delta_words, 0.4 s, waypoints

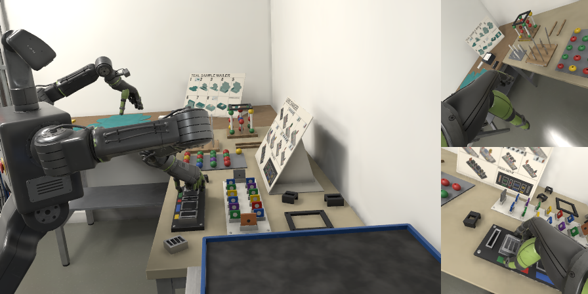R -133 523 1243, -1 93 37, 100 0 3, 39, tips 15 10 124, 15 84 125, 7 43 71, -10 41 62, -22 40 55. L -405 317 1668, 0 100 0, -52 0 -85, 96, tips 15 12 123, 21 -106 124, 4 -106 125, -13 -107 122, -28 -104 102. Base. Camera 558, -2 29 96, 100 6 0

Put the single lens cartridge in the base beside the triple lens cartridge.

R right 20 up 56 near 20 tipnear 2 cw 10 close 2t500502500i500499500m500500503r500500504l501498503 L right 0 tipaway 0 B500500500
